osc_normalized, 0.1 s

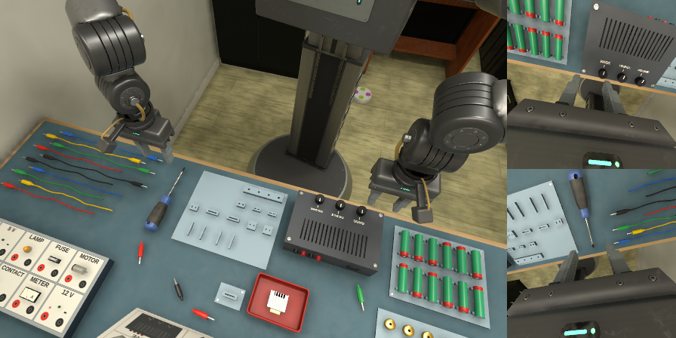R 555 -202 153, 0 0 -100, 20 -98 0, 52. L 408 302 143, 0 -1 -100, 20 -98 1, 42. Base. Camera 777 200 719, -45 -28 -85, -50 86 -2

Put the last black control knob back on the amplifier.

[0.000, 0.000, 0.000, 0.000, 0.000, 0.000, 0.05, -0.010, 0.072, 0.034, 0.004, 0.006, 0.000, 0.00, 0.000, 0.000, 0.000]
